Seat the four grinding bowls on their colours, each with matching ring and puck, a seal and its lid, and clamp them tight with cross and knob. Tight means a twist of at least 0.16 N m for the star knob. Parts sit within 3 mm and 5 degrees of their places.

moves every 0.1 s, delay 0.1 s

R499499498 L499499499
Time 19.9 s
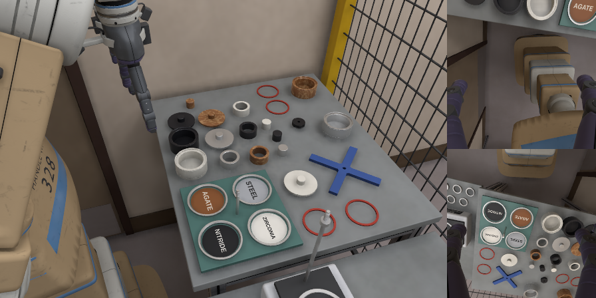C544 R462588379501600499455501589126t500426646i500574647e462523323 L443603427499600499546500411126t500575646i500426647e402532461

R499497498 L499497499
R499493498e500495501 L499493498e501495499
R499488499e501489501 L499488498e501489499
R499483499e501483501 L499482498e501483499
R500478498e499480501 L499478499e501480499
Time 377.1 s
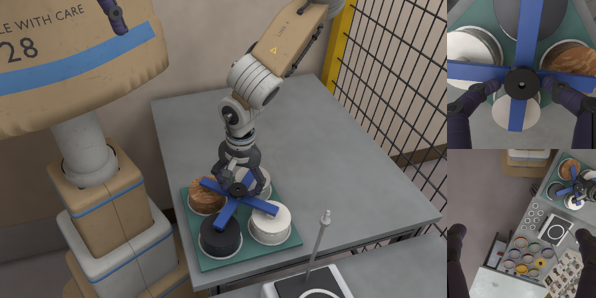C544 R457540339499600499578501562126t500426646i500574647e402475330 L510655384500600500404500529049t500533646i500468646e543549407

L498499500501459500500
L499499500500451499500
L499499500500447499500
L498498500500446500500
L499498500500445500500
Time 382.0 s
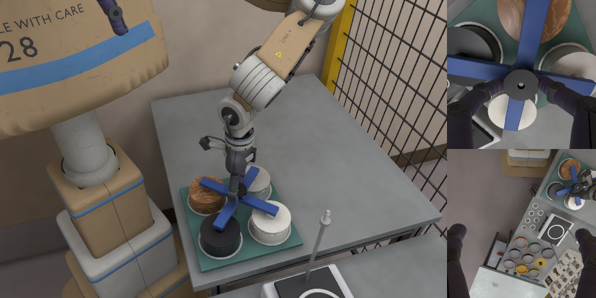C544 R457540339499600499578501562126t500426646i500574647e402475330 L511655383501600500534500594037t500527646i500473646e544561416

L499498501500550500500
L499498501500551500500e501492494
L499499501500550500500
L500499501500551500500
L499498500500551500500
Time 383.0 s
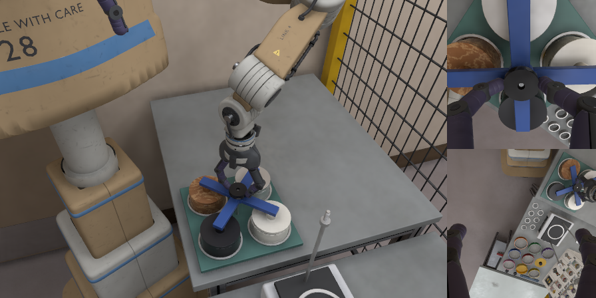C544 R457540339499600499578501562126t500426646i500574647e402475330 L509655382499600499584500445037t500526645i500473646e544555412

L499499500500550500500
L499499500500551500500e499492492
L499498501500550499500
L499498501500550499500
L499499500500550500500
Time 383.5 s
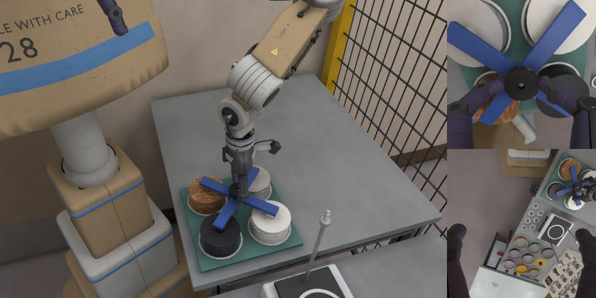C544 R457540339499600499578501562126t500426646i500574647e402475330 L509655383499600500508500400037t500527646i500473646e544551409

L499499500500550500500
L499498500500550500500e500500501
L499498500500550500500
L499498500500551500500
L499498500500551500500e501500501
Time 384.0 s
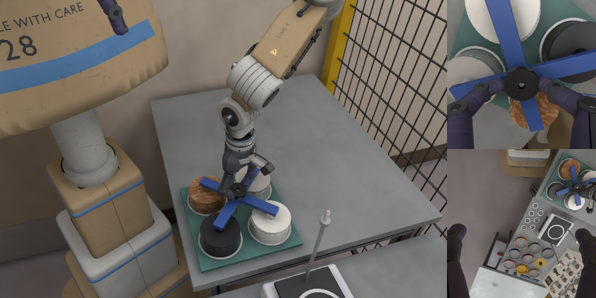C544 R457540339499600499578501562126t500426646i500574647e402475330 L509655384499600501427500432037t500527646i500474646e543550408

L499498500500550500500
L499498500499549500500
L499499500500546500500
L499499500500542500500
L499498500500531500500
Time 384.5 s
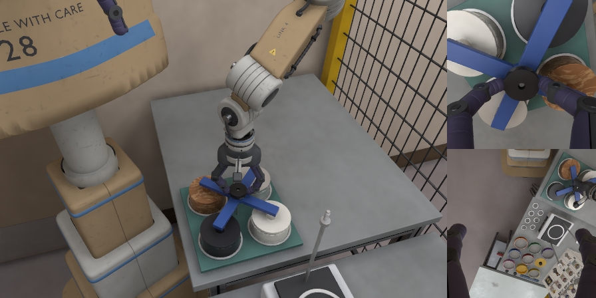C544 R457540339499600499578501562126t500426646i500574647e402475330 L510655384500600501401500512037t500527646i500474646e543549407

L499498501500522500500
L499499501500512500500
hold
hold
Lt500487496i500520494
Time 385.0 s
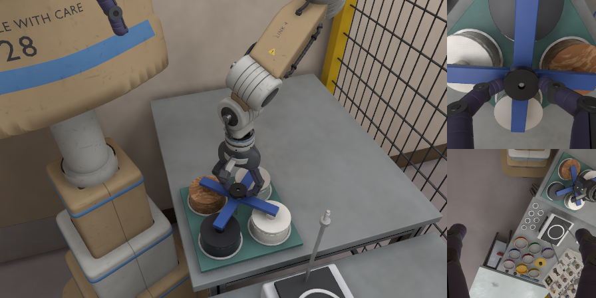C544 R457540339499600499578501562126t500426646i500574647e402475330 L510655384500600501407500538037t500527646i500473646e543548406

Lt500495499i500507499
Lt500501500i500499500
Lt500503500i500497500
Lt500504500i500495500
hold
Lt500502500
hold
L498498500500499500500t500501500i500499500
L499498500500490500500t500501500i500499500
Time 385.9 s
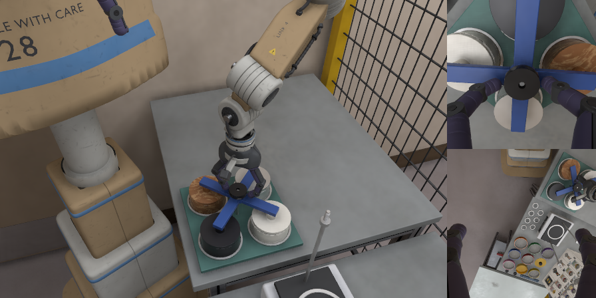C544 R457540339499600499578501562126t500426646i500574647e402475330 L510655384500600501407500538047t500532646i500468646e543548406

L499498500500480500500
L499498500500468500500t500501500
L498498501500458499500
L498498500500451499500
L498499500500449500500e501505503
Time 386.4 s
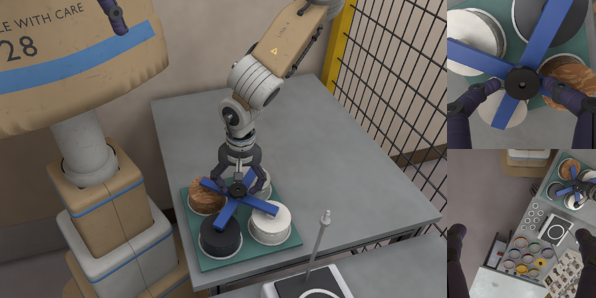C544 R457540339499600499578501562126t500426646i500574647e402475330 L510655384500600501400500495049t500533646i500468646e543550408

L499499500500446500500
L499498500500447500500
L499498501500446500500
L498499501500446499500
L498499500500445499500
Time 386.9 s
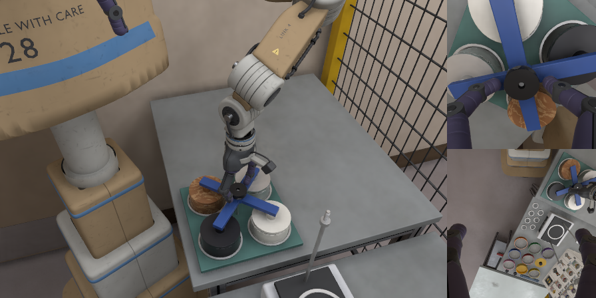C544 R457540339499600499578501562126t500426646i500574647e402476330 L509655384499600500445500416049t500533646i500468646e544553410

L498499500500446500500
L499499500500446500500e500504503
L498499501500446500500
L498498500500447500500
L499498500500446500500
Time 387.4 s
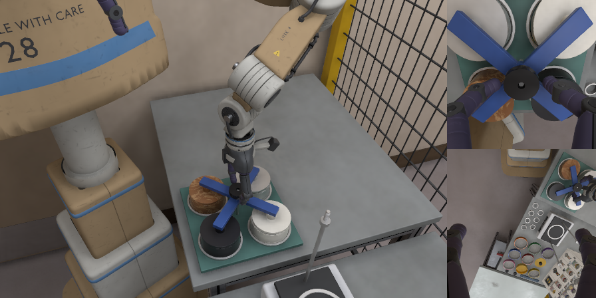C544 R457540339499600499578501562126t500426646i500574647e402475330 L508655383499600499539500408049t500533646i500468646e544557413

L499499500501446500500
L498499501500447500500
L498499501500447500500e499504502
L499499500500446500500
L499499500500445500500
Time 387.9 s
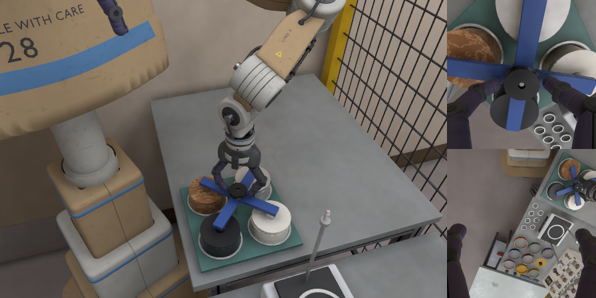C544 R457540339499600499578501562126t500426646i500574647e402475330 L509655382500600499598500480049t500533646i500468646e544560415

L499499500500445500500
L498498500500446500500
L499498501501446500500e500499499
L499498501501446500500e500496497
L499499500500446500500
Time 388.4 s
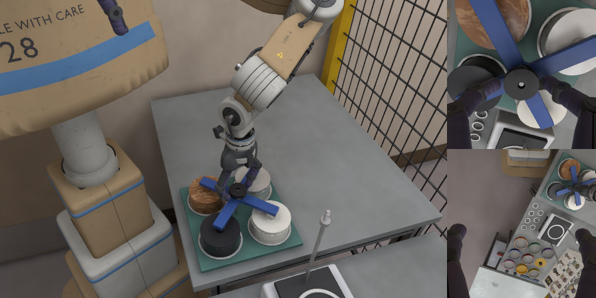C544 R457540339499600499578501562126t500426646i500574647e402475330 L510655382500600500572500570049t500533646i500468646e543562417

L498499500500451500500
L498499500500456500500e500502501
L498498500500466500500e501497497
L499498500500476499500e501494496
L499498501500488499500
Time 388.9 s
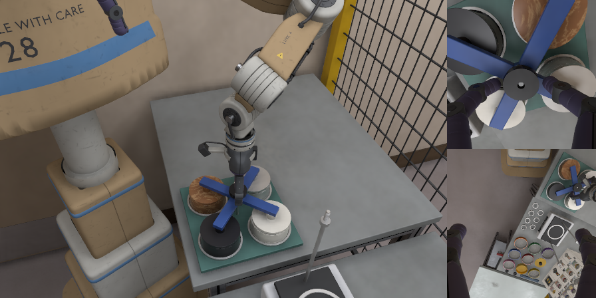C544 R457540339499600499578501562126t500426646i500574647e402476330 L511655383500600500497500600049t500533646i500468646e543562417

L499498500
hold
hold
Lt500495500i500505500
hold
hold
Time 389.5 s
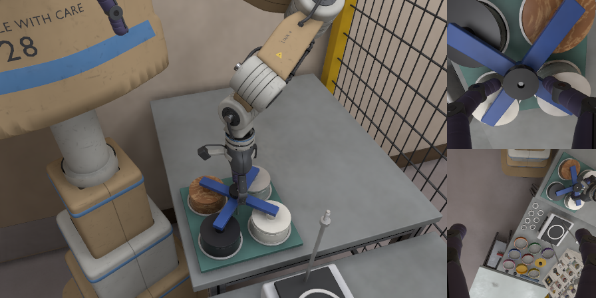C544 R457540339499600499578501562126t500426646i500574647e402475330 L511655383501600500486500599048t500533646i500468646e543562416

Lt500496500i500505500
Lt500496500i500500501
Lt500499500i500499500
Lt500495499i500510498
Lt500488496i500521493
Lt500482494i500527490
Li500525491
Lt500482494i500526491
hold
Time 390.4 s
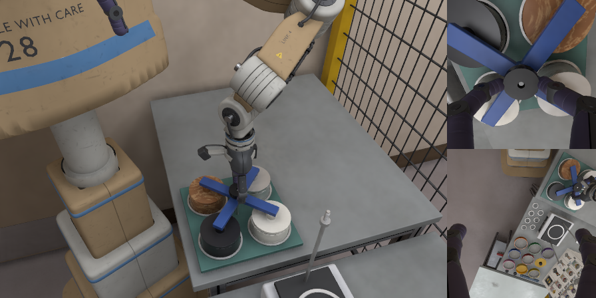C544 R457540339499600499578501562126t500426646i500574647e402475330 L511655383501600500487500599036t500526645i500474646e543562416

hold
L498498500500509500500
L498498500500519500500
L498498499500530500500
L498498499500539500500e501494495
L498498499500545500500
